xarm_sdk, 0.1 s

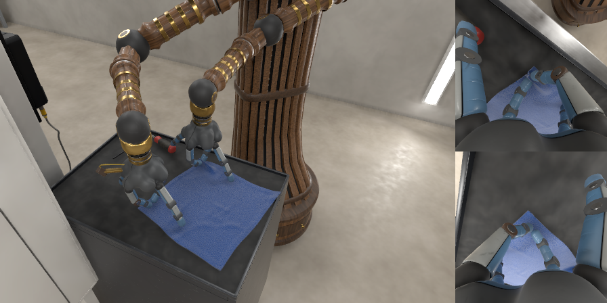R 477 -714 906, 0 0 -100, -54 84 1, 1, tips 0 -7 179, 128 0 171, 0 13 176, -128 0 171. L 350 -517 901, -6 -4 -100, -55 84 0, 1, tips 0 12 175, 130 0 170, 1 -9 173, -130 1 170. Camera 1118 -718 1647, -70 27 -66, 35 94 2
right.set_servo_cartesian([476.6, -713.6, 905.6, 179.7, -0.1, -147.0])
right.set_gripper_position(3)
right.move_thumb(0.0, -7.2, 178.8)
right.move_index(128.2, 0.0, 170.8)
right.move_middle(0.3, 13.0, 176.4)
right.move_ring(-128.2, 0.0, 170.8)
left.set_servo_cartesian([349.8, -517.2, 901.1, 179.9, -4.3, -146.8])
left.set_gripper_position(6)
left.move_thumb(0.0, 12.4, 175.3)
left.move_index(130.0, 0.3, 170.3)
left.move_middle(0.6, -8.7, 173.1)
left.move_ring(-130.2, 0.6, 169.8)

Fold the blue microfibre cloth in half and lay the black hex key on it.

right.set_servo_cartesian([473.6, -710.0, 913.0, 179.7, -0.1, -147.0])
right.set_gripper_position(175)
right.move_thumb(0.0, -30.4, 179.3)
right.move_index(145.8, 0.0, 157.8)
right.move_middle(0.3, 30.2, 179.5)
right.move_ring(-145.7, 0.0, 157.8)
left.set_servo_cartesian([349.0, -517.0, 897.9, 179.8, -4.9, -146.9])
left.set_gripper_position(0)
left.move_thumb(0.0, -0.7, 166.7)
left.move_index(126.6, 0.3, 172.7)
left.move_middle(0.4, 8.4, 161.3)
left.move_ring(-124.0, 0.4, 173.5)
